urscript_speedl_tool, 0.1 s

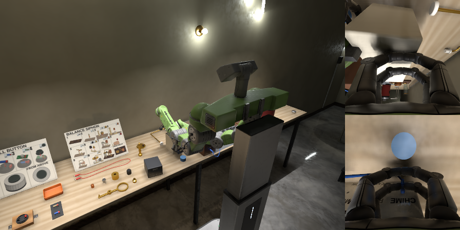R 48 1048 1396, 0 100 0, -84 0 -55, 0, tips 18 -6 129, 18 3 129, -18 10 129, -18 -10 129. L -5 930 1519, 33 90 28, -62 -1 79, 0, tips 18 6 128, 18 -4 128, -18 -5 130, -18 5 130. Base. Camera 1085, 0 45 89, 100 1 0

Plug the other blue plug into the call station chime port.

speedl(in_tool([0.010, 0.003, 0.000, 0.00, 0.02, 0.01]), a=5) # right
rq_move(255) # right
set_thumb([0.000, 0.000, 0.000]) # right
set_index([0.000, 0.000, 0.000]) # right
set_middle([0.000, 0.000, 0.000]) # right
set_ring([0.000, 0.000, 0.000]) # right
speedl(in_tool([0.000, 0.000, 0.000, 0.00, 0.00, 0.00]), a=5) # left
rq_move(255) # left
set_thumb([0.000, 0.000, 0.000]) # left
set_index([0.000, 0.000, 0.000]) # left
set_middle([0.000, 0.000, 0.000]) # left
set_ring([0.000, 0.000, 0.000]) # left
set_base([0.000, 0.000, 0.00])
